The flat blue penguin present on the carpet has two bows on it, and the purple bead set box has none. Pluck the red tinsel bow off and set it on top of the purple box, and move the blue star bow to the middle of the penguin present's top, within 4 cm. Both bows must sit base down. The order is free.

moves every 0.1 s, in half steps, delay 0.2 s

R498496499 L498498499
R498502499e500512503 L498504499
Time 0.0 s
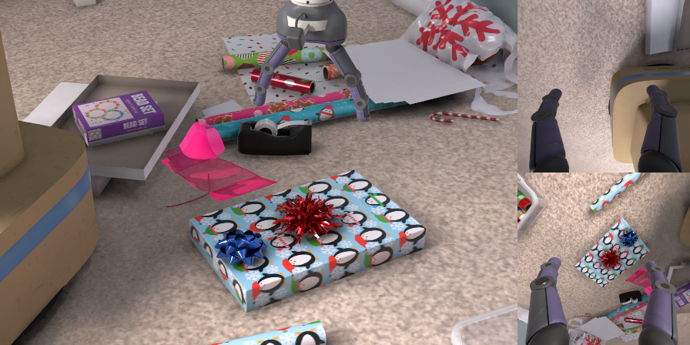C531 R516621494500600500406500534126t500426646i500574647e489522458 L314621592500600500594500466126t500575646i500426647e280580537

R500516497e496534499 L500520497e503520500
R498534496e493554499 L498538496e503536500
R497546497497500500500e493562502 L497546497500500500500e503544500
R500546500e496560505 L497546500e503544500
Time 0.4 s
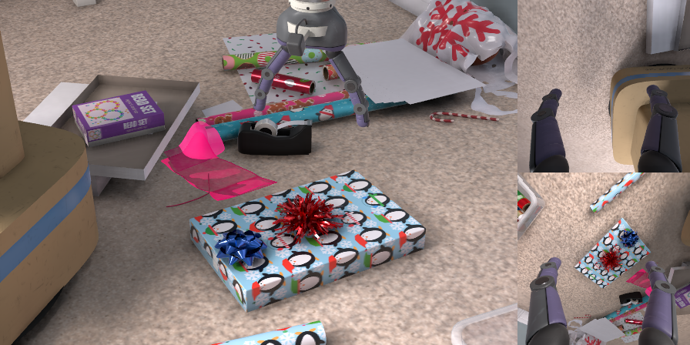C531 R516624493500600500406500534126t500426646i500574647e488525458 L314624592500600499594500466126t500575646i500426647e280581537

R499540502501500498500e494556501 L502542501e503542503
R499528502e493546496 L502530501e501538506
R500510503503500500500e496528499 L500512503e502522504
Re499510502 L500500503501500498500e503508503
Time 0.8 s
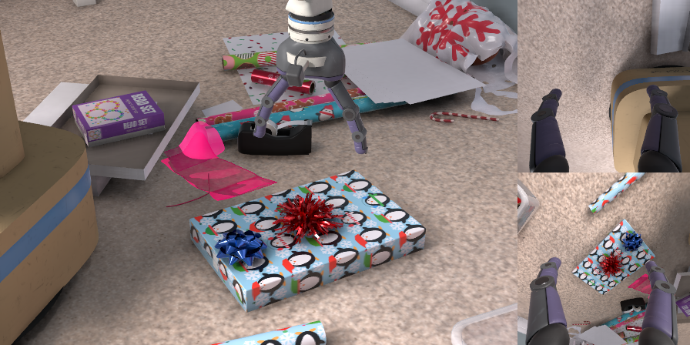C531 R516634493500600499406500534126t500426646i500574647e487538458 L314634592499600499594500466126t500575646i500426647e280591536

hold
R498498499
hold
R499498502
R496506507501504498500
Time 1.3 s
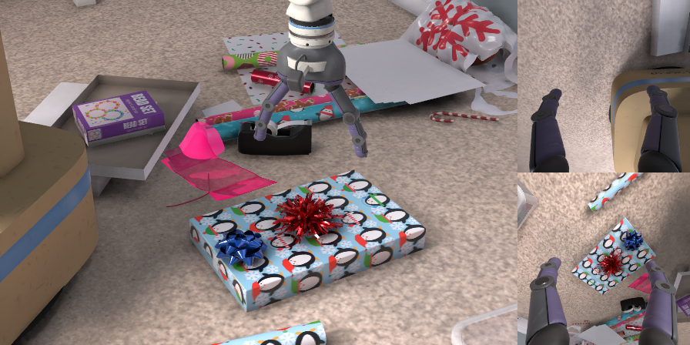C531 R516635494500600500406500534126t500426646i500574647e486542457 L314635592500600500594500466126t500575646i500426647e281594537

R495518519505510497500
R492534532511518496500
R489546545514524493500
R488554552516528490500
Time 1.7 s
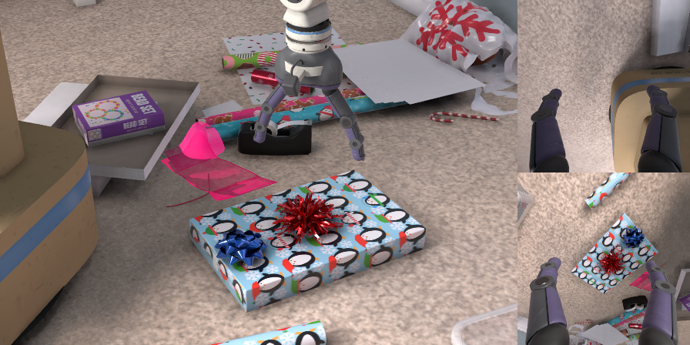C531 R516638497501600502408500539126t500426646i500574647e486543458 L314635592500600500594500466126t500575646i500426647e281594537

R486560558517532488500
R485564560517532488500
R485564563517532488500
R489562555516530487500
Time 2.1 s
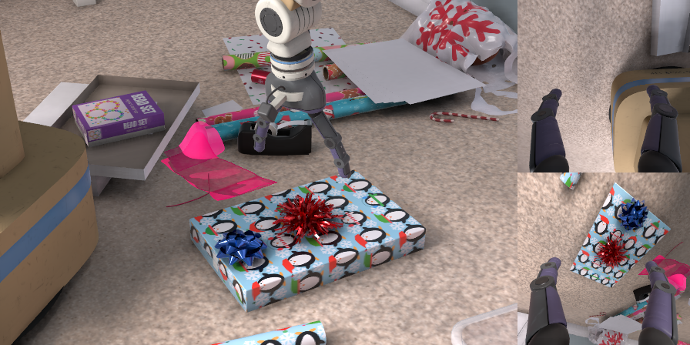C531 R513651508509599512418501558126t500426646i500574647e483552459 L314635592500600500594500466126t500575646i500426647e281594537

R492556545513528487500
R498548532510524488500
R502542520509518489500
R502528510506510492500
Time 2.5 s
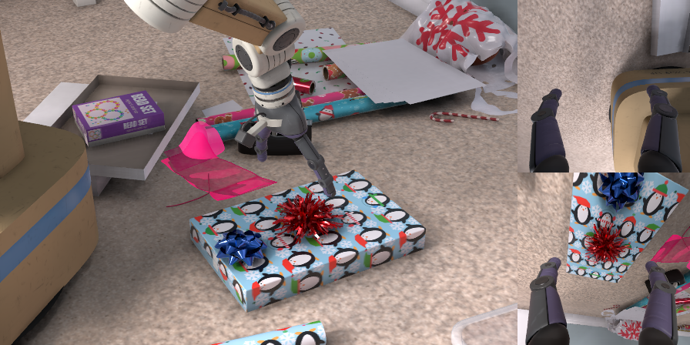C531 R512664519520596518432500573126t500426646i500574647e475567463 L314635592500600500594500466126t500575646i500426647e281594537

R502512504503506497500
hold
hold
R500498497501500498500
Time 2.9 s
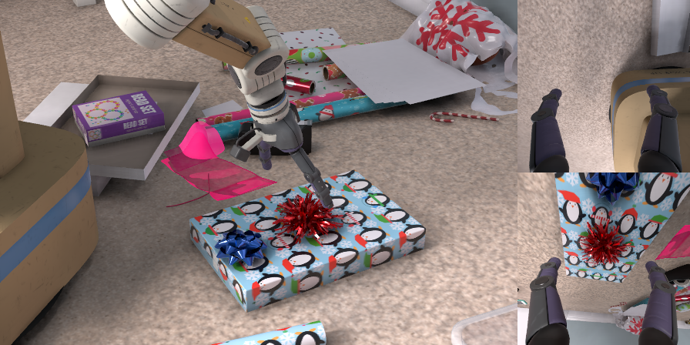C531 R513669522525595520438500578126t500426646i500574647e471573466 L314635592500600500594500466126t500575646i500426647e281594537

hold
hold
hold
hold
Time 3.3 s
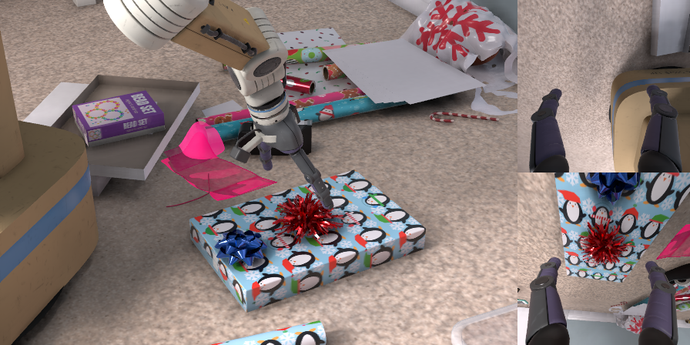C531 R513670522526595520438500578126t500426646i500574647e471573465 L314635592500600500594500466126t500575646i500426647e281594537

R497494500
hold
R500494500
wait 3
R502510501
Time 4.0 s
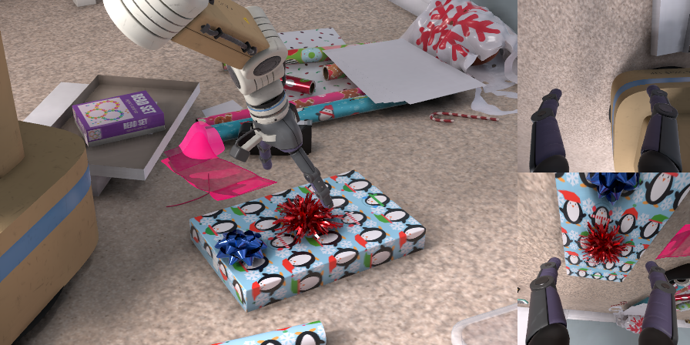C531 R512669522526595520438500578126t500426646i500574647e471572465 L314635592500600500594500466126t500575646i500426647e281594537

R505526504
R508544506
R510552510
R512552510
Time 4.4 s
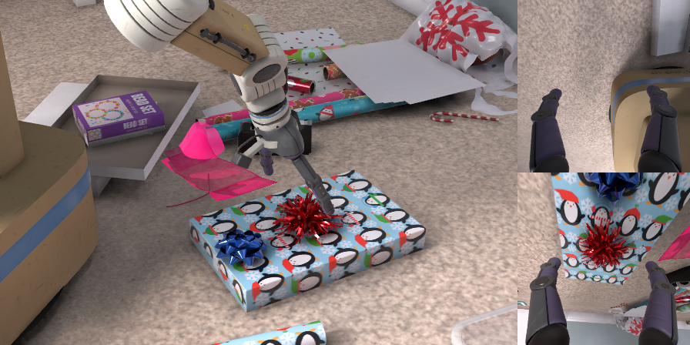C531 R513673522526595520438500578126t500426646i500574647e471574467 L314635592500600500594500466126t500575646i500426647e281594537

R511550509
R509540508
R508532506
R505518504
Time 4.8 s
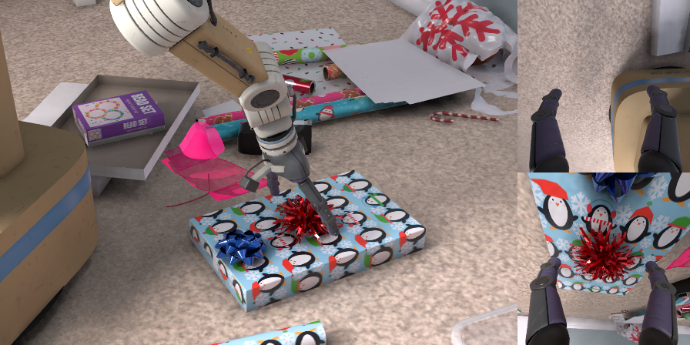C531 R516686524525595520438500578126t500426646i500574647e470580478 L314635592500600500594500466126t500575646i500426647e281594537

R503508503500502500500
hold
hold
hold
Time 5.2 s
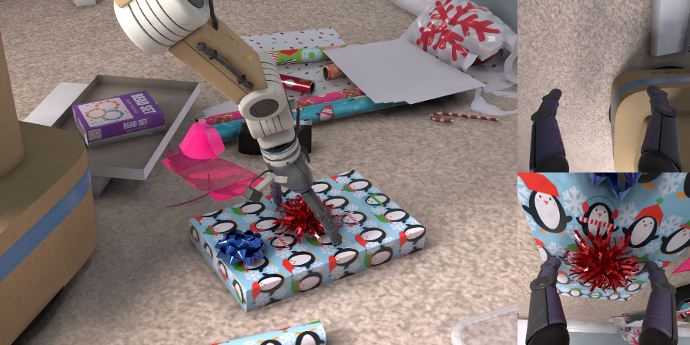C531 R517690525525595520438500579126t500426646i500574647e470582485 L314635592500600500594500466126t500575646i500426647e281594537

Rt500505500i500494500
Rt500512500i500488500
Rt500512500i500489500
Rt500508500i500493500
Rt500499501i500495502
Rt500502502i500488504
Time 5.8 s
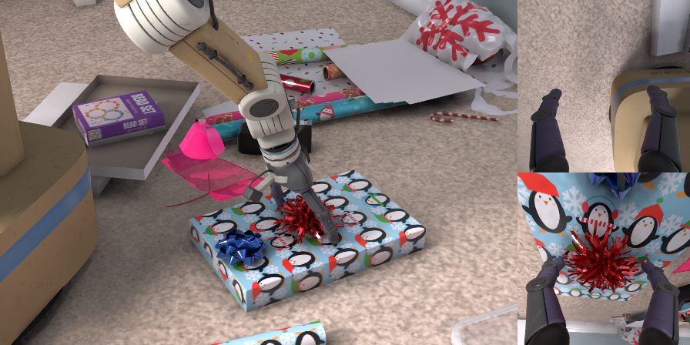C531 R517690525525595520438500579117t500433646i500567646e470582485 L314635592500600500594500466126t500575646i500426647e281594537

hold
Rt500509502i500488502
hold
hold
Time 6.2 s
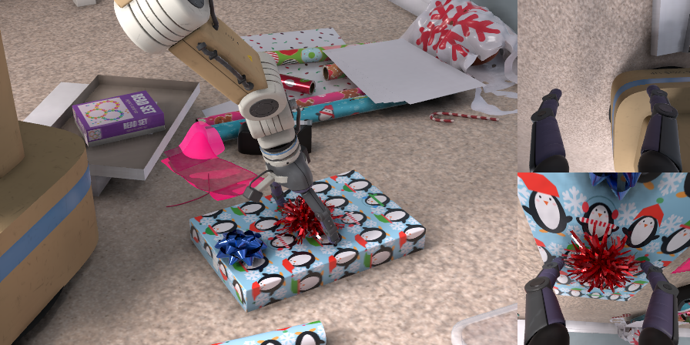C531 R517690525525595520438500579117t500431646i500565647e470582485 L314635592500600500594500466126t500575646i500426647e281594537

R496478502500498500500t500507502i500490502
R492456506500496500500t500506501i500491502
R486432514500494500500t500505501
R475418524500492500500i500492502e505474447
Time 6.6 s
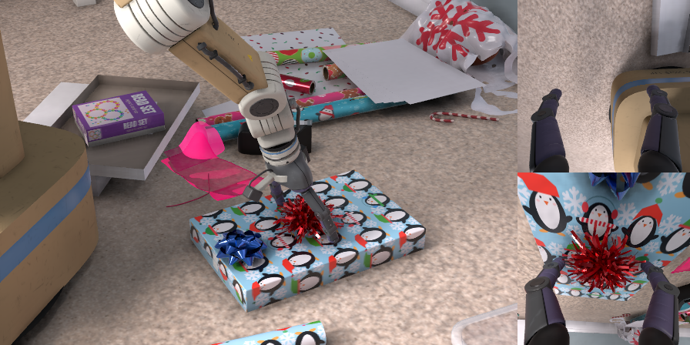C531 R517688525525595520438500578117t500433646i500566647e470582483 L314635592500600500594500466126t500575646i500426647e281594537

R461414538500490500500e501478457
R450422549500488500500e501488477
R439440559502482501500
R432460568502474501500
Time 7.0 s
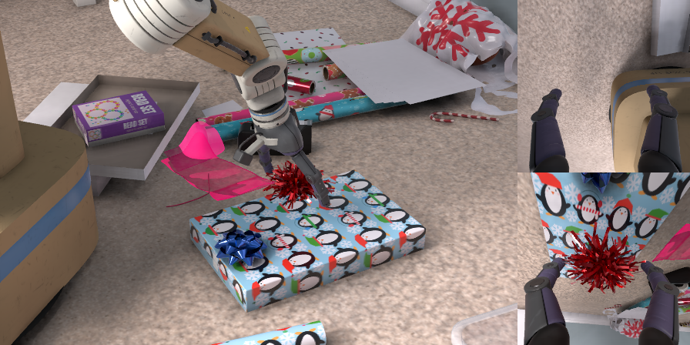C531 R511673530525595521434500575117t500432646i500566647e471577472 L314635592500600500594500466126t500575646i500426647e281593537

R428480573500472500500t500504501
R421490578500472500500
R418496578502474501500
R420498579502478501500i500493501
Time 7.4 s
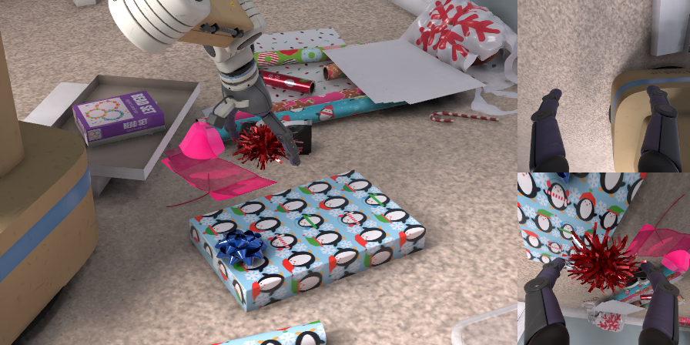C531 R497664544521595525423501563117t500432646i500566647e470578474 L314635592500600500594500466126t500575646i500426647e281593537

R420498579500478500500
R418498578500478500500
R418498578502478501500
R420498579502478501500
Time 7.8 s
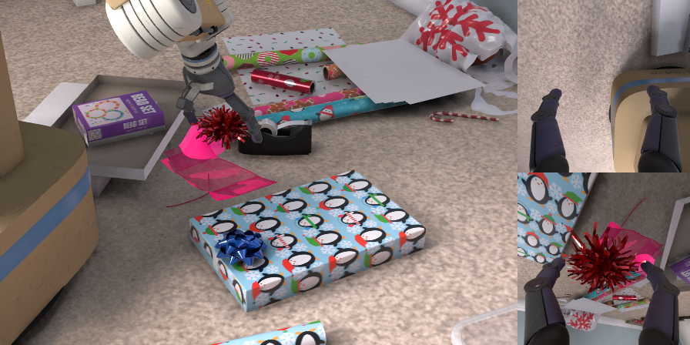C531 R480664561516595528413501549117t500432646i500566646e467584484 L314635592500600500594500466126t500575646i500426647e281593537

R418500578500478500500
R418498578500478500500
R420498579502478501500
R421498578502480501500
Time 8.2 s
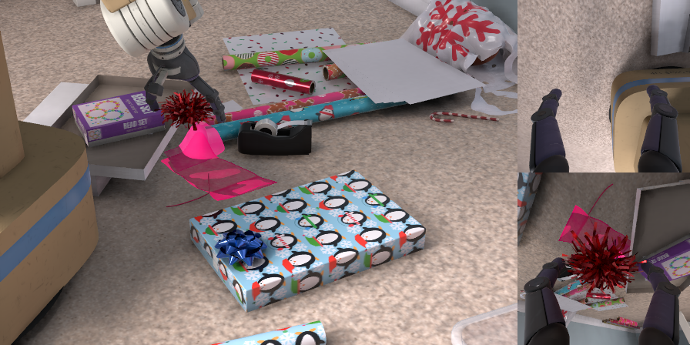C531 R462665578511595530406500534117t500432646i500566646e462589498 L314635592500600500594500466126t500575646i500426647e281593537

R420498576500480500500
R417498579500478500500
R421498578500478500500
R426498571502480501500
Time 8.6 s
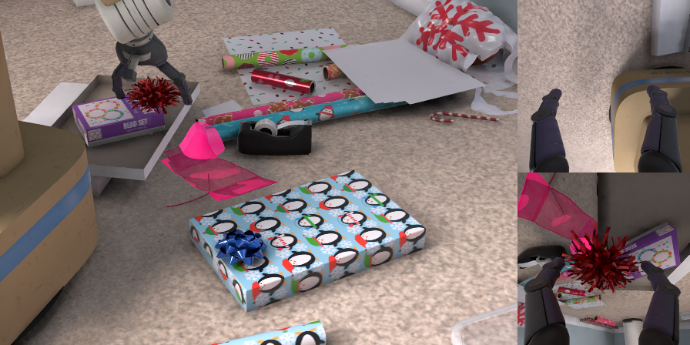C531 R445665595506595532402500518117t500432646i500566646e455590515 L314635592500600500594500466126t500575646i500426647e281593537

R439496559502484501500
R455496543500488500500
R471496526500492500500
R486496511
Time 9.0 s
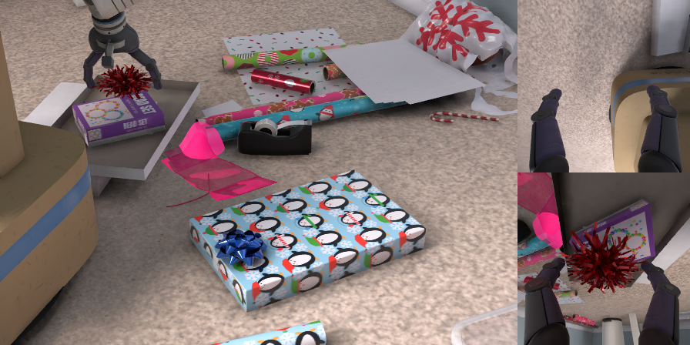C531 R429666610501595532400500504117t500432646i500566646e447587531 L314635592500600500594500466126t500575646i500426647e280593537

R495498503
hold
hold
R498508499
